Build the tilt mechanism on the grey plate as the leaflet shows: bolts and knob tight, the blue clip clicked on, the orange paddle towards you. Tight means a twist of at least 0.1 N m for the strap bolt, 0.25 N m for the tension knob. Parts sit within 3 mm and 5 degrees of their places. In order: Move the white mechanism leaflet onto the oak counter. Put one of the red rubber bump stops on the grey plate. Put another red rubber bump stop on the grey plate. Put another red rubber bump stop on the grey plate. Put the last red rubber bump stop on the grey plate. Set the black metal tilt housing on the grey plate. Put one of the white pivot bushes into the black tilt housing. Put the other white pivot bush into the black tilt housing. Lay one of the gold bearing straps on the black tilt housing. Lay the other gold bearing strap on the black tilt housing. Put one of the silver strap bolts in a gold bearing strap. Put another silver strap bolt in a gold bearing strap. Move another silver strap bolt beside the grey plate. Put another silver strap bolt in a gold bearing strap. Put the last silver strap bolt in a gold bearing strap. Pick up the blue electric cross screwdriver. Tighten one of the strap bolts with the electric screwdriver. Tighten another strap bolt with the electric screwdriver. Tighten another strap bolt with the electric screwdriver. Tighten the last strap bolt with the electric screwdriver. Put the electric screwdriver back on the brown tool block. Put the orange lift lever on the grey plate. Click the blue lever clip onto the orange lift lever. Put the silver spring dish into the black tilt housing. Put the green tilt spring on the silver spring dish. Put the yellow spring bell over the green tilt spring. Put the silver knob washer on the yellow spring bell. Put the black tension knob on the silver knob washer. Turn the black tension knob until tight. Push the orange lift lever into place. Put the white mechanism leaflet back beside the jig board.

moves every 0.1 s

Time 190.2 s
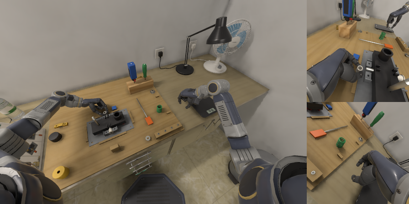C550 R547631356499600499433500574020t515523625i515571626m506543574r490540566l479539559e590617276 L426642349559571460444500417007t515471624i516442626m507456569r490460561l479460555e387585276 E498550

L500493499
L501493499m500500497r500499497l500499498
hold
L500498499i501509497m500500497l500499498
Lm500500497r499499499
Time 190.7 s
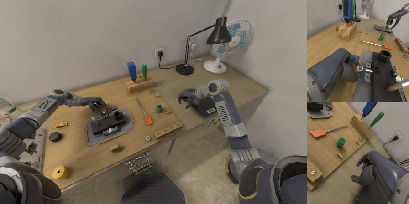C550 R547631356499600499433500574020t515523625i515571626m506543574r490540566l479539559e590617276 L425640349559571460444500417007t515471624i516442626m507456565r490459557l479459552e386584275 E498550

hold
R500499499 L501499499
R500496499e500496501 L501496499m500499500r500499499l500499499e501496502
R500490499e500490501 L501490499e501490502
R501484499e499484501 L501483499e501484502
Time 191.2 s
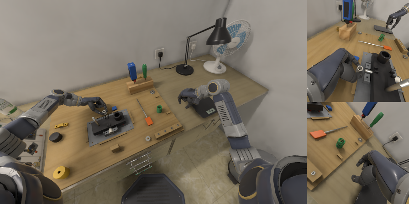C550 R547631356499600499433500574020t515523625i515571626m506543574r490540566l479539559e590617276 L426640349559571460444500417007t515471624i516442626m507455563r490458556l478458551e386583275 E498550

R501478499e500480502 L500478498e501480502
R500473499e501477504 L500473498e500477501
R500474499e501477503 L501474499e500478501
R500478499e500478502 L501477499e501479502
R501480499e500479501 L501479499e502480503
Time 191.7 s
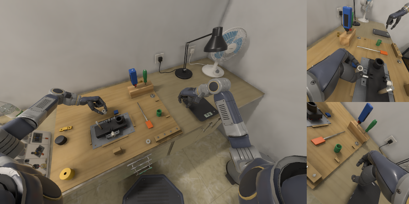C550 R547629356499600499433500574020t515523625i515571626m506543574r490540566l479539559e591616277 L426638349559571460444500417007t515471624i516442626m507455563r490458556l478458551e386583275 E498550

R501480499e500479501 L500479499e502480503
R500479499e500479501 L500479499e502480503
R500479499e500479501 L501479499e502480502
R500478499e500479501 L501478499e501479502
R501478499e500479501 L501478499e501479502
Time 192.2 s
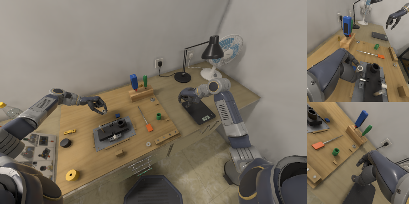C550 R547629356499600499433500574020t515523625i515571626m506543574r490540566l479539559e591616276 L426638349559571460444500417007t515471624i516442626m507455563r490458556l478458551e386583275 E498550

R501479499e500479501 L500479499t502490498r500499500e501480502
R501481499e500480500 L500480499e502481503
R500481499e500480500 L501481499e502481503
R500484499e499481499 L501484499e503482503
R500490499e498486498 L501489498e503487503
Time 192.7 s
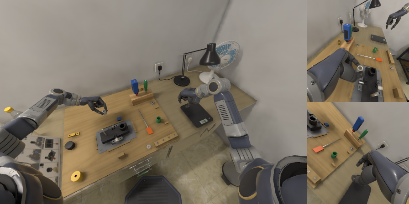C550 R547630356499600499433500574020t515523625i515571626m506543574r490540566l479539559e590617276 L425639349559571460444500417007t515471624i516442626m507455563r490457556l478458551e386583275 E498550

R501496499
hold
hold
hold
hold
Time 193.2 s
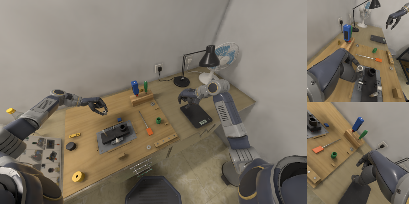C550 R547631356499600499433500574020t515523625i515571626m506543574r490540566l479539559e590617276 L426640348559571460444500417007t515471624i516442626m507455563r490457556l478458551e386584275 E498550

L500501500502501503500
L500504501504503506500
L500508502507504509500
L499511503510505512500
L499512504511506514500
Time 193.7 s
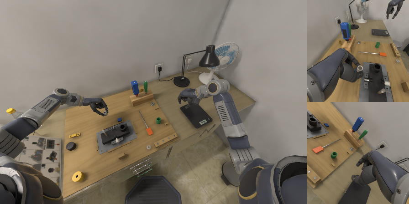C550 R547631356499600499433500574020t515523625i515571626m506543574r490540566l479539559e590617276 L424645350544583466438500421007t515471624i516442626m507455563r490457556l478458551e386583275 E498550

L499512504511506515500
L500512503512506514500
L500513503512506513500e497496497
L500513503512505513500e497496497
L499513503513505513500e497499495
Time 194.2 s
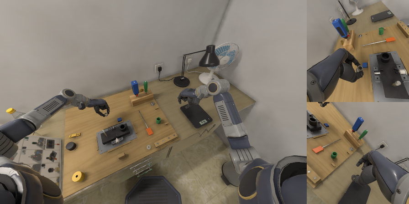C550 R547631356499600499433500574020t515523625i515571626m506543574r490540566l479539559e590617276 L423653353518597483430500428007t515471624i516442626m507455563r490457556l478458551e384581273 E498550

L499513503513506512500e498501495
L500514502513506512500
L499514502513506512500
L499514502514506512500
L499514503514506511500
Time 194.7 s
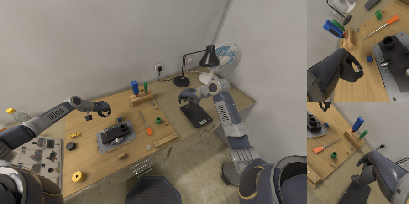C550 R547631356499600499433500574020t515523625i515571626m506543574r490540566l479539559e590617276 L421661356495600507422500437007t515471624i516442626m507455563r490457556l478458551e383582269 E498550

L499514503515506511500
L499515502515506511500e500507494
L499515502514505511500
L499515502514505510500
L499516502515506509500
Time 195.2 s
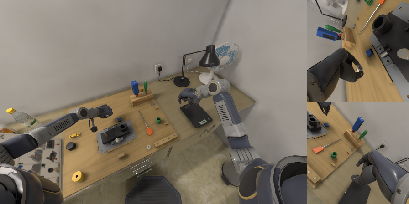C550 R547631356499600499433500574020t515523625i515571626m506543574r490540566l479539559e590617276 L420669359478591534416500446007t515471624i516442626m507455563r490457556l478458551e383586265 E498550

L498516502516506509500
L497516502516506509500
L498516502515506509500
L498516502514505508500
L499515501510504506500
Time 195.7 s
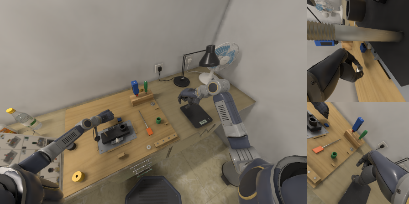C550 R547631356499600499433500574020t515523625i515571626m506543574r490540566l479539559e590617276 L418678362470574560411500455007t515471624i516442626m507455563r490457556l478458551e390604255 E498550

L499513500506502504500
L499510500503501502500
L500507499
hold
hold
hold
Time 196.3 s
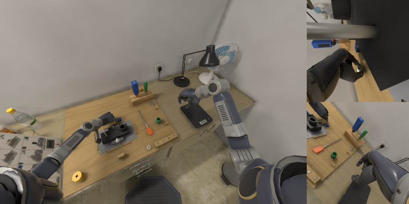C550 R547631356499600499433500574020t515523625i515571626m506543574r490540566l479539559e590617276 L418682362469571563410500456007t515471624i516442626m507455563r490457556l478458551e397613251 E498550

Lt501495499i501504499
Lt500499500i500501500
Lt500502500i500499500
Lt500503500i499498500
Lt500504500i499496500
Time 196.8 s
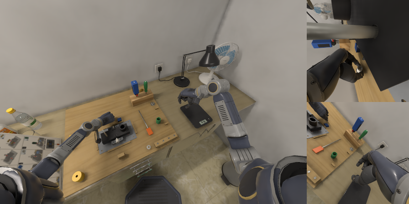C550 R547631356499600499433500574020t515523625i515571626m506543574r490540566l479539559e590617276 L418682362469571563410500456011t515473625i516440626m507455563r490457556l478458551e397613251 E498550

Lt500507500i499490500m500500502r500501502l500501501
Lt500510500i500485500m500502506r500501504l501503503
Lt500506500m500501504l501502505
Lm499501507r500501506
Lm499500506r500501505l500500502
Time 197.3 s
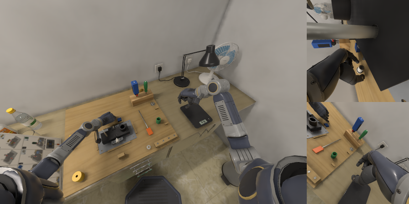C550 R547631356499600499433500574020t515523625i515571626m506543574r490540566l479539559e590617276 L418682362469571563410500456026t515482625i516424626m506456570r490459562l479461556e397613251 E498550

Lr500501505l500500503
Lr500500502
Lm500500501r500500502l500500503
L500498499
L500497499
L500495500499500500500
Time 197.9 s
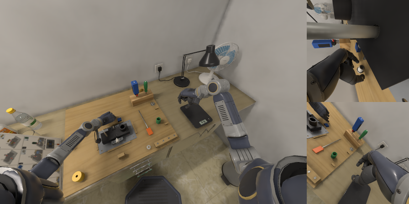C550 R547631356499600499433500574020t515523625i515571626m506543574r490540566l479539559e590617276 L418681362469571563410500456026t515482625i516424626m506456574r490459566l478461559e397612251 E498550

L499492500496500498500e488485511
L498490501493500496500e483477517
L497489502489500495500e485475521
L497489502487500494500e489477523
L497489502486500493500e493480522
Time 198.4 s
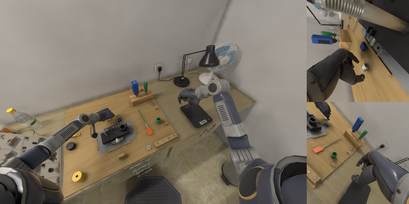C550 R547631356499600499433500574020t515523625i515571626m506543574r490540566l479539559e590617276 L417677363476584549410499456026t515482625i516424626m506456574r490459566l478461559e389602259 E498550

L497490502486500493500e496483523
L496490503486500493500
L496490503486500493500
L497492503486500493500
L497495503488499494500
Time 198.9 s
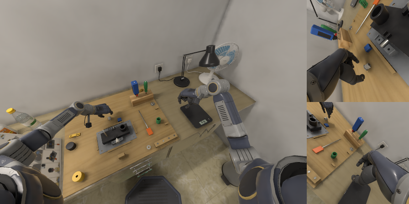C550 R547631356499600499433500574020t515523625i515571626m506543574r490540566l479539559e590617276 L415673364488596525410500456026t515482625i516424626m506456574r490459566l478461559e389594271 E498550

L498499502491499496500
L499503500495500498500
L500503499
L500502499
L500500499500500500500
